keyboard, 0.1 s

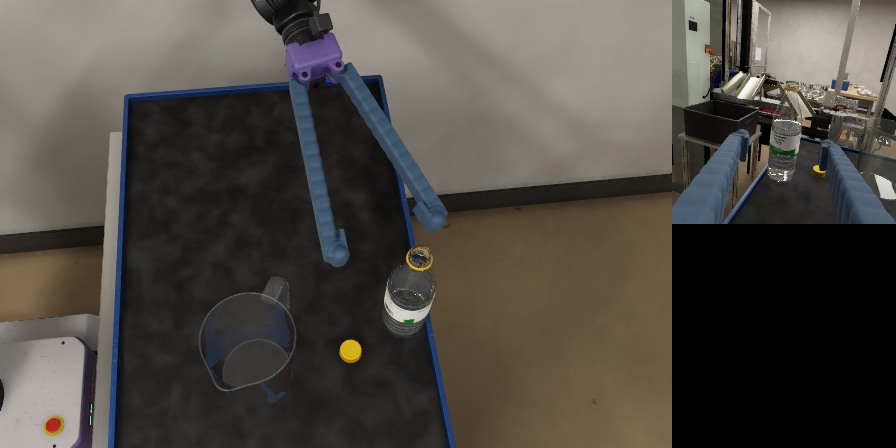R 85 827 457, 37 26 -89, -93 0 -38, 120. Camera 1897, 2 87 50, 100 -2 0

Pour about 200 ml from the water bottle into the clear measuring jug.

> d2 f2 s7 x5
